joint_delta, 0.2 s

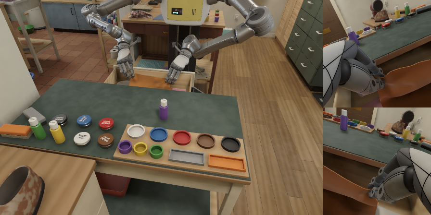R joints 18 70 -33 125 -153 46 -103, 539 -248 797, 26 36 -90, 97 -11 24, 0, tips 17 42 136, 25 54 136, 6 52 136, -11 52 131. L joints 75 38 -111 119 -6 -67 136, 566 -39 799, 25 -36 -90, -95 11 -30, 0, tips 18 -45 134, 25 -57 136, 6 -54 135, -11 -52 131. Torso joints 650. Base. Camera 1506 62 1376, -77 -11 -63, -15 99 0

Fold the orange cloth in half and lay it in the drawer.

R477497502511477498509500t502517494i498491497m500496497r500500500 L489493490503483485506500t501488495i498510496m500502499r500500500 B500500500
